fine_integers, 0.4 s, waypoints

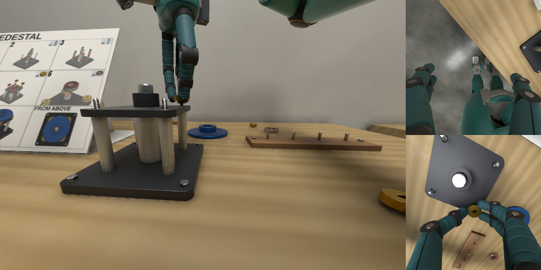R 368 -181 112, 0 0 -100, 95 -31 0, 16, tips 0 -17 145, 12 16 146, -12 16 146. L 330 150 178, 0 0 -100, 0 -100 0, 126, tips 0 75 145, 12 -74 147, -12 -74 147. Base. Camera 170 -60 100, 74 -62 -26, -65 -76 0
36803,-18149,11184,25427,18413,23,1600,0,-1701,14481,1151,1569,14612,-1151,1649,14600,33035,14965,17795,-31414,-2,17,12610,0,7514,14544,1151,-7407,14654,-1151,-7407,14654,0,0,0

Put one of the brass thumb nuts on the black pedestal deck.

36797,-18012,11062,31122,4522,-45,177,0,-550,14002,1151,686,14310,-1151,775,14294,33058,14935,17817,-31416,-11,6,12610,0,7515,14544,1151,-7408,14653,-1152,-7408,14653,-7,8,0
